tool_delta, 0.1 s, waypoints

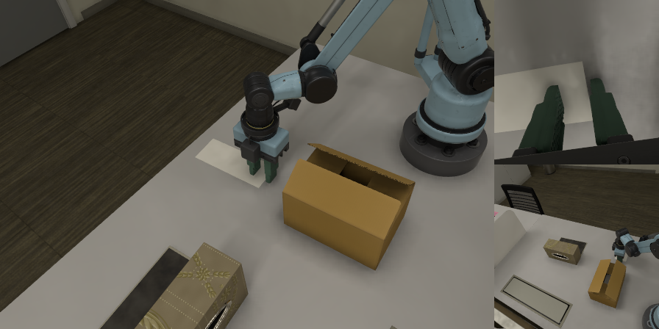R -31 652 549, -3 100 2, 82 3 -57, 29. Camera 1415, -7 75 66, 100 10 0

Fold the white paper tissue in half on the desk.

R500500501501500501495
